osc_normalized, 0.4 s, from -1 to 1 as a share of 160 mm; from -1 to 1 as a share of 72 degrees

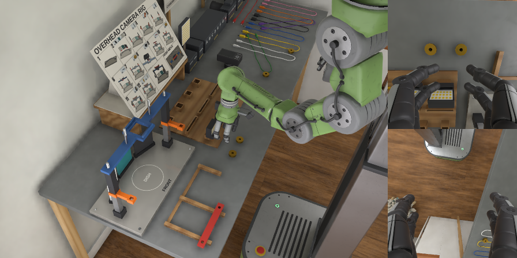R 84 -369 191, 0 0 -100, 98 17 0, 126, tips 18 -74 147, 18 74 147, -18 74 147, -18 -74 147. L 385 34 78, 0 1 -100, 1 100 1, 46, tips 19 31 146, 18 -30 146, -18 -31 146, -18 31 146. Base. Camera 89 952 1133, 29 -62 -73, -90 -43 0

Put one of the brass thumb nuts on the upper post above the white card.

[-0.002, -0.002, -0.001, 0.000, 0.000, 0.000, -1.00, 0.000, 0.000, 0.000, 0.000, 0.000, 0.000, 0.000, 0.000, 0.000, 0.000, 0.000, 0.000, -0.137, -0.301, -0.181, 0.006, 0.002, -0.132, 0.28, 0.000, 0.000, 0.000, 0.000, 0.000, 0.000, 0.000, 0.000, 0.000, 0.000, 0.000, 0.000, 0.000, 0.000, 0.000]
